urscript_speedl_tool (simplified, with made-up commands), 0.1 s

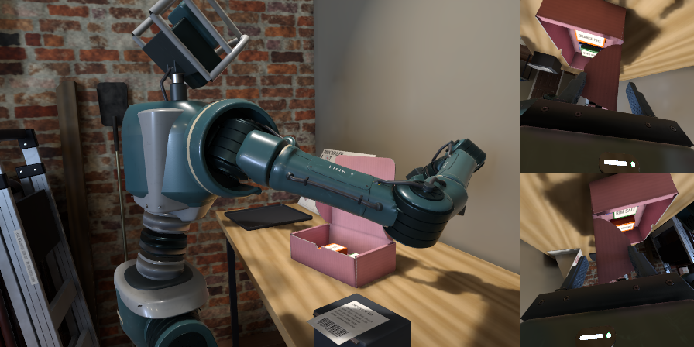R 340 227 861, -44 67 60, -81 0 -59, 72. L 186 226 1079, 43 67 -61, 81 1 58, 72. Base. Camera 404, -1 14 99, 100 4 0

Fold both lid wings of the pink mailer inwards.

right: speedl(in_tool([-0.048, -0.014, 0.043, 0.00, 0.00, 0.00]), a=5)
right: rq_move(89)
left: speedl(in_tool([-0.043, 0.001, 0.051, 0.00, 0.00, 0.00]), a=5)
left: rq_move(88)
set_base([0.000, 0.000, 0.00])
